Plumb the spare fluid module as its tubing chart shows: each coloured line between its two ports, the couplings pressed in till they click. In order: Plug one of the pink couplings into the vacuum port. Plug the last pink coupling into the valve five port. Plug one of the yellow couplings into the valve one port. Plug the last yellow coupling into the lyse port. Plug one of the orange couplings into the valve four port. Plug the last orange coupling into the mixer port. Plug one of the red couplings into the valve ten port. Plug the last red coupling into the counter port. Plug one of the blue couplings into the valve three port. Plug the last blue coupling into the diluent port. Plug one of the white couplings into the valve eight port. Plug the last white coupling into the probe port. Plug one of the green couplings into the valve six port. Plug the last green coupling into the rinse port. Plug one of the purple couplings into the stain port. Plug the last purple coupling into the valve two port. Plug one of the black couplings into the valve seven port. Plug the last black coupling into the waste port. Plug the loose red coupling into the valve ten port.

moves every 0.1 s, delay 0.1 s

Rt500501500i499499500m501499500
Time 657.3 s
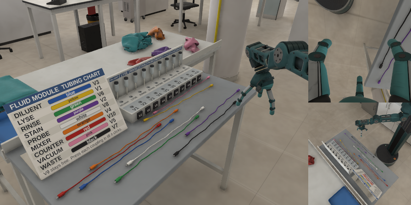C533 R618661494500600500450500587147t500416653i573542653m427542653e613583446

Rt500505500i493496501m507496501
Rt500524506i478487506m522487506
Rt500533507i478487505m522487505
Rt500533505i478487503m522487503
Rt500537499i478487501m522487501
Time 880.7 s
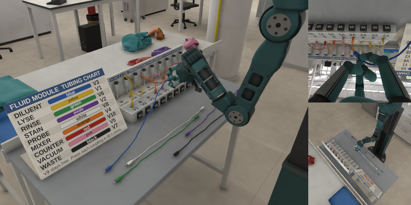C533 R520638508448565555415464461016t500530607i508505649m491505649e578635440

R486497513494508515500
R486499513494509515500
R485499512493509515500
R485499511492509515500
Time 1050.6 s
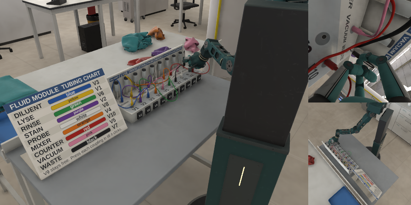C533 R551661612448541575484409539013t500530606i507504649m493504649e595621512

R502508503
R499506503
R494504502
R490501501
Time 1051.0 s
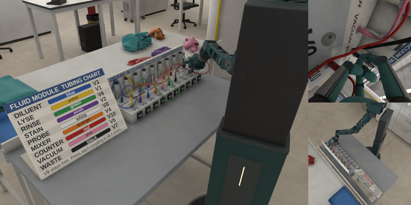C533 R551664613450543575480410539014t500530605i507504649m493504649e595620513

R488500501
R489500500
R493500500
R499500500
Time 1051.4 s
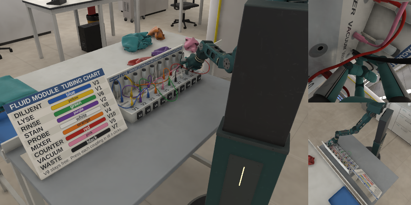C533 R546664614450543575480410539014t500530605i507504649m493504649e592619515

R505499500
R510499501
R511499502
R509500502
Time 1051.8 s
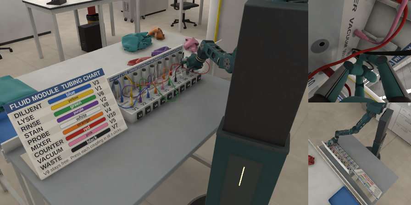C533 R549664614450543575480410539014t500530606i507504649m493504649e593619515

hold
hold
R500500500
hold
hold
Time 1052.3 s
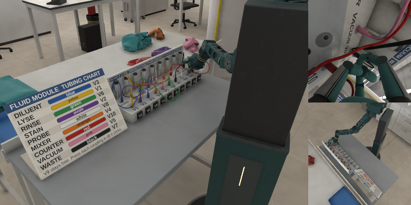C533 R550664614450543575480410539014t500530605i507504649m493504649e594619515

hold
hold
R501500501
hold
hold
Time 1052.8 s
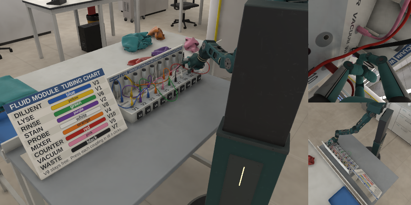C533 R550664615450543575480410539013t500530606i507504649m493504649e594619515

hold
R503492500
R506483500
R507475500
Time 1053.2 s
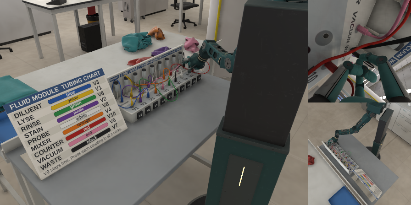C533 R551663615450543575480410539014t500530605i507504649m493504649e594619515

R505473500
R497482498
R490496495
R490514494
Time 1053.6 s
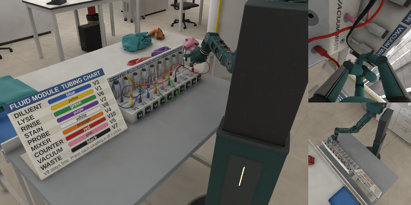C533 R552653614450543575480410539013t500530606i507504649m493504649e595620515

R496525496
R499520497
hold
hold
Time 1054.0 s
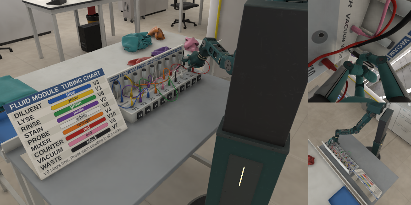C533 R550661613450543575480410539014t500530605i507504649m493504649e594621513

hold
R500483498501500499500
R499465496502500498500
R497456495
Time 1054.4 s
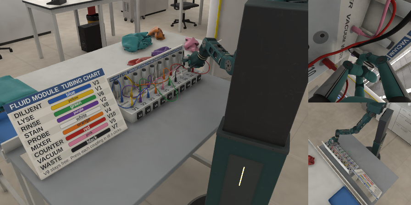C533 R550658612450543575480410538014t500530605i507504649m493504649e594621512

R495460494
R489474494
R484493494
R488515497
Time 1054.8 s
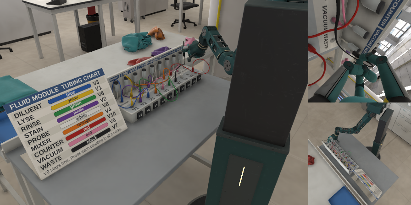C533 R547643610451543576478410537013t500530606i507504649m493504649e592620513

R497531500
R503537502
R507534503
R513526507
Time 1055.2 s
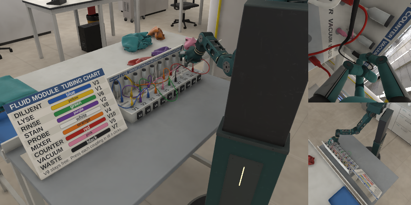C533 R545653609451543576478410537014t500530605i507504649m493504649e592622511

R517518509
R512509507
hold
hold
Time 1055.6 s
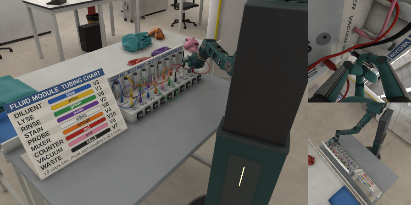C533 R550661612450543576479410537013t500530606i507504649m493504649e594621512

hold
hold
R500499500
hold
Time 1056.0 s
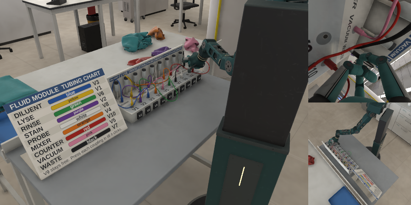C533 R550661612451543576479410537014t500530605i507504649m493504649e594621512

Re500506501
Re500512501
R500499500e500516501
Re500516502
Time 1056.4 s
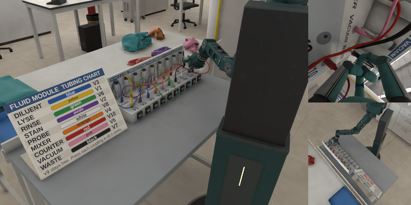C533 R550661612451543576478410537014t500530605i507504649m493504649e594624512

Re500517502
Re499517502
R500500500e499516503
Re499513502
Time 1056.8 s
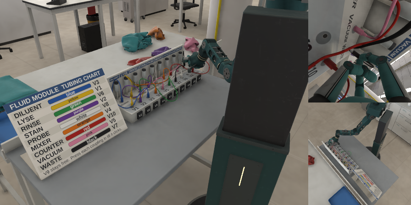C533 R550661612451543576478410537014t500530606i507504649m493504649e594631513

Re500509502
R500500501
hold
hold
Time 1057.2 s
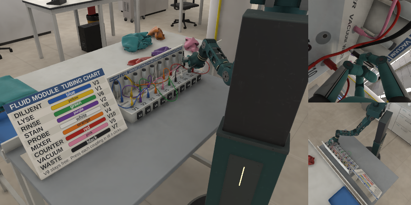C533 R550661613451543576478410537014t500530605i507504649m493504649e594635514

hold
hold
R502493501498497501500
R504487503497493502500
R505485505497488501500
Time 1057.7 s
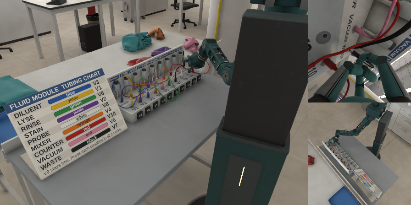C533 R550660612449543574478410538013t500530606i507504649m493504649e594634515

R505490505498484500500
R504493505500482500500
R503497504500482500500
R503500503500482500500
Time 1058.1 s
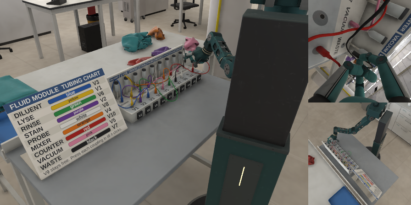C533 R552656614434545561472411535014t500530605i507504649m493504649e597629522

R503503503500483500500
R502508502500485500500
R501511502500489500500
R500513500500494500500
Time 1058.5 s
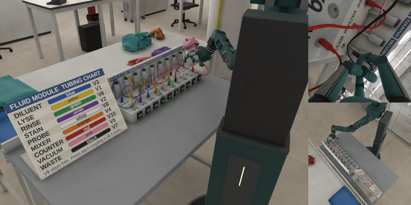C533 R552657615421544543464411527014t500530605i507504649m493504649e600622530

R500512499
R500508499
hold
hold
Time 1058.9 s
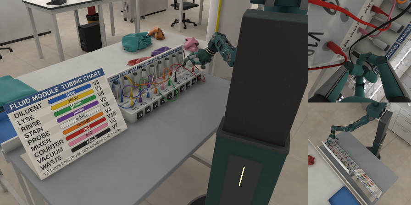C533 R552661615419544538463411524014t500530605i507504649m493504649e600620531

hold
R502484498503501501500
R504467497506501503500
R507459497
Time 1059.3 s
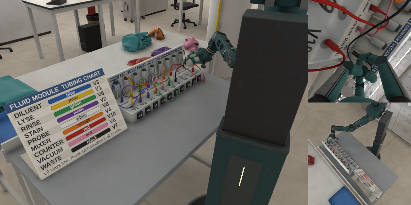C533 R553657615419543540463410522014t500530605i507504649m493504649e600621531

R508459498
R508459499501500501500
R508460499
R508461499
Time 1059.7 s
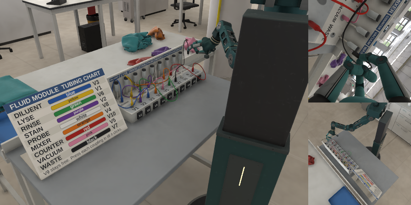C533 R556639614419540542465408520013t500530606i507504649m493504649e602621530

R508464499
R505476499
hold
hold
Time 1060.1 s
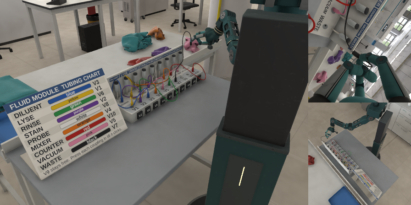C533 R559627613418540542465408520014t500530605i507504649m493504649e604618533

hold
hold
hold
R500498500
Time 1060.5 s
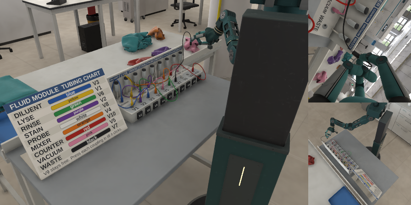C533 R559627613418540542465408520014t500530606i507504649m493504649e604618533

R500492500e500493501
R500484500e500484501
R500477500e500478501
R500473500e500476502
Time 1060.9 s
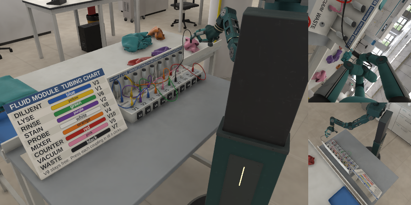C533 R559623613418540542465408520014t500530605i507504649m493504649e604614534

R500475500e500477501
R500478499e500478500
R500478499e500478500
R500478500e500478500
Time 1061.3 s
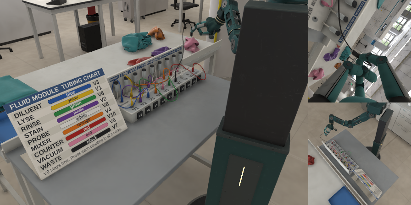C533 R559612613418540542465408520014t500530605i507504649m493504649e604605534

R500479500e500478500
R500481500e500478500
R500485500e500481498
hold
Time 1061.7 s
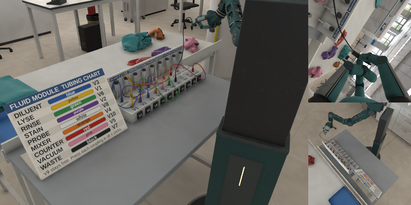C533 R558603613418540542465408520013t500530606i507504649m493504649e604595534

hold
hold
hold
hold
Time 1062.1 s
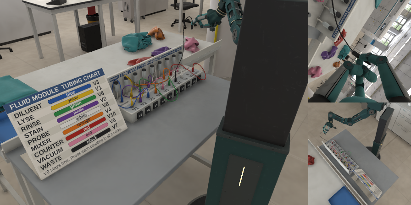C533 R559603613418540542465408520014t500530605i507504649m493504649e604593534

hold
R488502490
R476506480
R469508475500499500500
R468508476
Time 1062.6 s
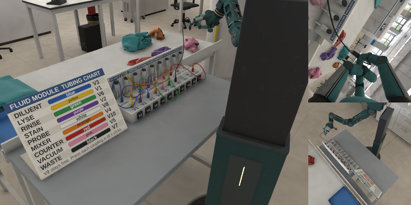C533 R554604609418540542465408520013t500530606i507504649m493504649e601596531

R469508476
R471509476
R473511477
R475513478
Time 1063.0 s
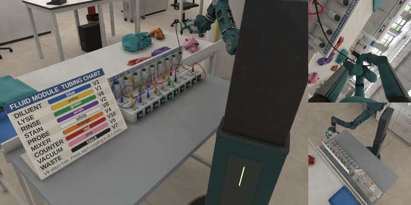C533 R541607599418540541465408519014t500530605i507504649m493504649e595602524

R476515478
R476517478
R478526480
R483536484
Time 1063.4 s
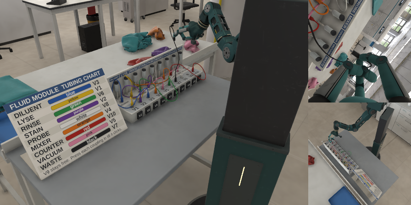C533 R530614590418540541465408519014t500530605i507504649m493504649e590608516

R492543490
R500544496
R508537504500503500500
R514527510500507500500
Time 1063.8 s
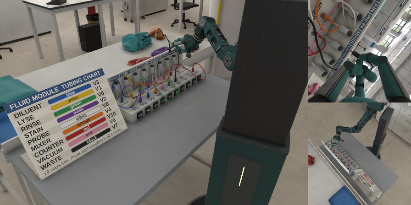C533 R526631585418540541465408519014t500530606i507504649m493504649e591613507

R515522512500509500500
R516520513500509500500
R521516520500513499500
R527511528500517499500
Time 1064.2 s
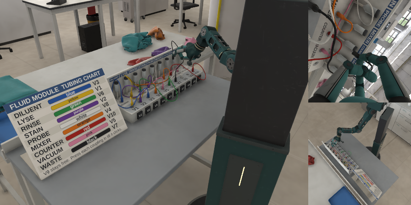C533 R532641590423539550468408523014t500530605i507504649m493504649e593615505

R529508532500519500500
R529508532500519500500
R525512529500516500500
R521516525500513500500
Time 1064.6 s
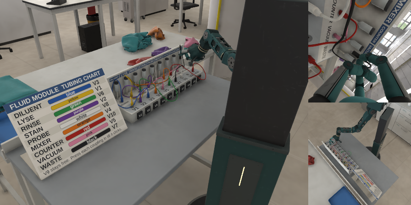C533 R544646603438540568474408531014t500530606i507504649m493504649e595614507

R514522518500510500500
R508525512500507500500
R503526506
R500524503
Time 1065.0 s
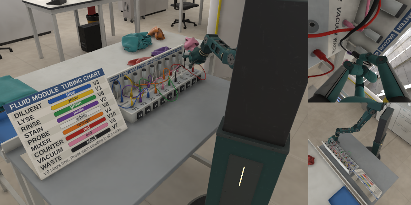C533 R551654612449540576480408534014t500530605i507504649m493504649e595612511

R499515500
R499505500
hold
hold
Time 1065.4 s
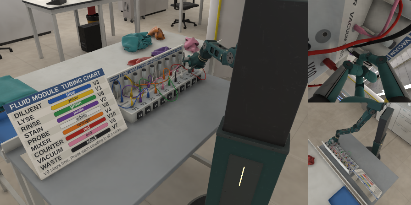C533 R551661613449540577480408534014t500530605i507504649m493504649e595611512

R495500499501500500500
R491502500501500501500
R492507502
R497509506
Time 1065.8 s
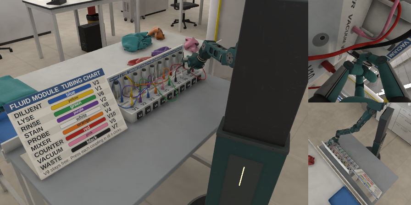C533 R549661613449539577480408533014t500530606i507504649m493504649e594611512

R503507509500502500500
R508502512500504500500
R511500513500506500500
R512499513500506500500
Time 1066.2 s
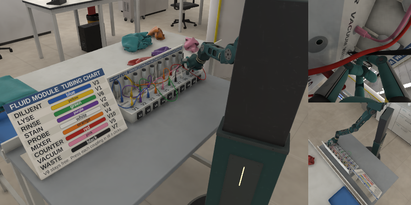C533 R549664616451539578482408534014t500530605i507504649m493504649e593608516

R514500511500504500500
R517500511t500499501
R519501509t500498499
R519501508t500496499
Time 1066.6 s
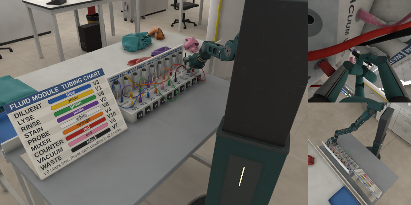C533 R554664621456538581484408535013t500530606i507504649m493504649e593606520

R510502504t500494501
R498502500500499500500t500493502
R486500494t500500498
R482499489
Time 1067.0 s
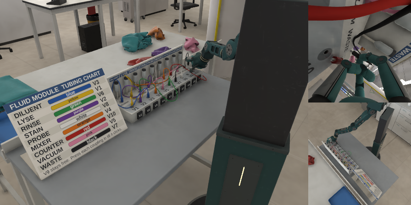C533 R557664622457539582484408535010t500524605i507504649m493504649e594605520

R482499485
R488499485501499500500
R495499488
R499500491
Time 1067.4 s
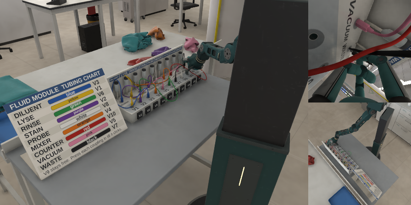C533 R550664617457538582484408535011t500526603i507504649m493504649e592609515

R500501495
hold
hold
hold
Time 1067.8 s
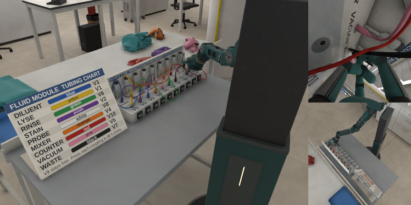C533 R550664615456538581484408534011t500526603i507504649m493504649e593611513

hold
R501500500
R501499500
R501495499
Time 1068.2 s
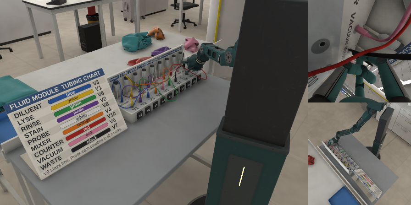C533 R550664615456538581484407534011t500526602i507504649m493504649e593611512

R501488498500499500500
R504479498500493500500
R506475498500488500500
R505482499500491500500
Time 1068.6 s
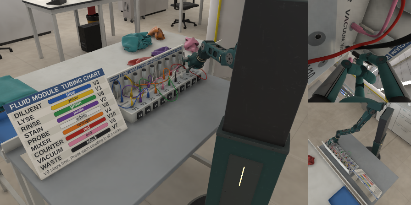C533 R551659614453538580482408534011t500526602i507504649m493504649e594612511

hold
R500500501500499500500
hold
R499500500
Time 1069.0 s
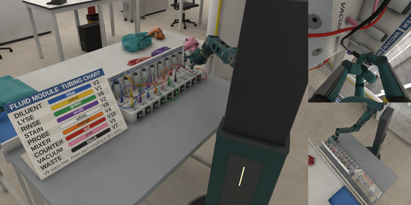C533 R552655613447538575479408533011t500526603i507504649m493504649e596612512

hold
hold
hold
R500500499 B502500500
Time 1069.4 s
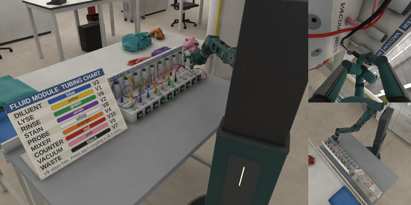C533 R552655613447538575479408532011t500526602i507504649m493504649e596612512

R499500497 B504500500
R499500495 B506500501
R498500494 B507500502
R497500493 B509500502
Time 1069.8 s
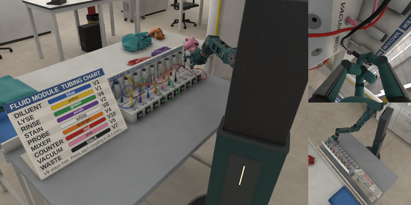C533 R552655613447538575479408532011t500526603i507504649m493504649e597612512

R497501491500501500500 B510500503
R497500490 B511500503
R497500489 B513500503
R497500488 B514500503
